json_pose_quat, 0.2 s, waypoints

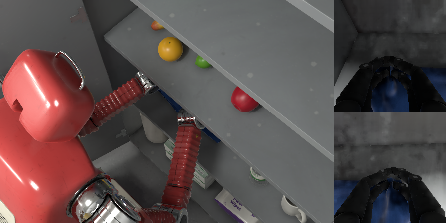R 707 -72 458, 79 0 -61, -1 -100 0, 0, tips 18 -2 146, 18 7 148, -18 10 146, -18 -9 146. L 706 120 458, 79 -3 -61, -4 -100 0, 0, tips 18 3 146, 18 -5 148, -18 -9 146, -18 9 146. Camera 30 -637 2071, 27 38 -88, 72 -69 -8
{"right": {"position": [0.707, -0.072, 0.458], "rotation": [0.000, 0.898, -0.003, 0.439], "gripper": 0.000, "thumb": [0.018, -0.002, 0.146], "index": [0.018, 0.007, 0.148], "middle": [-0.018, 0.010, 0.146], "ring": [-0.018, -0.009, 0.146]}, "left": {"position": [0.706, 0.120, 0.458], "rotation": [0.009, 0.898, -0.015, 0.439], "gripper": 0.000, "thumb": [0.018, 0.003, 0.146], "index": [0.018, -0.005, 0.148], "middle": [-0.018, -0.009, 0.146], "ring": [-0.018, 0.009, 0.146]}}

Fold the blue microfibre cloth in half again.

{"right": {"position": [0.684, -0.071, 0.497], "rotation": [-0.001, 0.880, -0.004, 0.476], "thumb": [0.018, 0.031, 0.120], "index": [0.018, -0.042, 0.105], "middle": [-0.018, -0.038, 0.108], "ring": [-0.018, 0.038, 0.108]}, "left": {"position": [0.683, 0.123, 0.496], "rotation": [0.005, 0.882, -0.017, 0.472], "thumb": [0.018, -0.031, 0.120], "index": [0.018, 0.043, 0.105], "middle": [-0.018, 0.037, 0.109], "ring": [-0.018, -0.038, 0.108]}}
